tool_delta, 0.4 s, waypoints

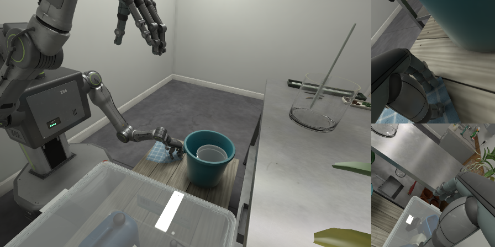R -117 108 537, 0 100 0, 92 0 -38, 114, tips 18 -13 147, 25 124 148, 5 125 149, -15 125 145, -33 123 122. L 9 932 971, 0 100 0, -90 0 -44, 34, tips 17 -30 148, 25 -82 149, 4 -82 149, -15 -82 145, -33 -84 130. Camera 950, 4 55 83, 100 -8 0

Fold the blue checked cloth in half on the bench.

R500500500500500500500 L500508505500500500487t501494500i500506500m500506500r500508500l500508500
